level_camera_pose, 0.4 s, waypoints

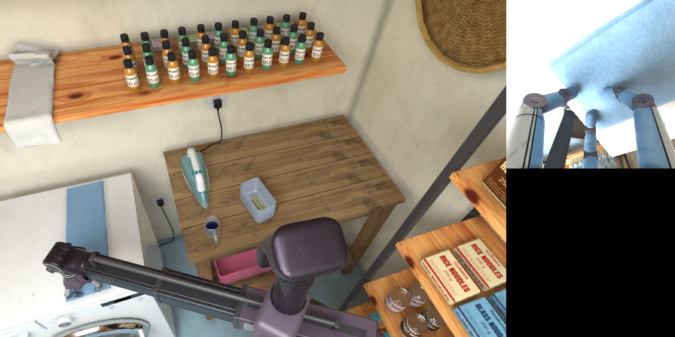R -532 1220 442, 0 100 0, 66 0 75, 44, tips 0 -30 146, 26 15 147, -26 15 146. Camera 1250, 3 77 64, 100 -4 0
R367805360500600500566500575044t500500500i500500500m500500500

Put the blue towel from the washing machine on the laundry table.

R367805360500600500566500575031t500507500i493496499m506497500
